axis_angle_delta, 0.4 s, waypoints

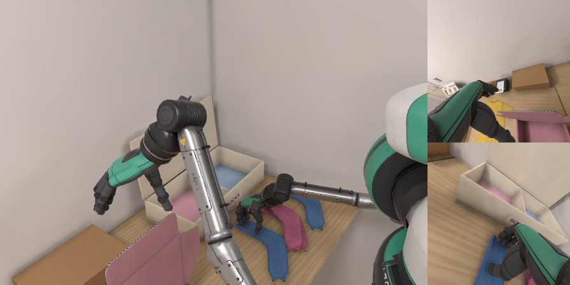R 362 -523 16, 3 3 -100, 78 -62 0, 47, tips 15 16 124, 21 78 125, 4 77 125, -13 78 121, -28 80 109. L 548 -95 430, 0 0 -100, -100 0 0, 96, tips 15 12 123, 21 -106 124, 4 -106 125, -13 -107 122, -28 -104 102. Base. Camera 300 486 913, 14 -85 -50, -99 -15 -3

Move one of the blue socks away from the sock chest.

right position: -0.1 0.0 -0.3; rotation: 1.00 0.05 0.00 0.4; gripper: 3.8; thumb: 0.0 0.5 0.0; index: 0.0 -0.5 0.0; middle: 0.0 -0.5 0.0; ring: 0.0 -0.5 0.0; little: 0.0 -0.5 0.0
left position: 0.0 -0.1 0.0
base: 0.0 0.0 0.0
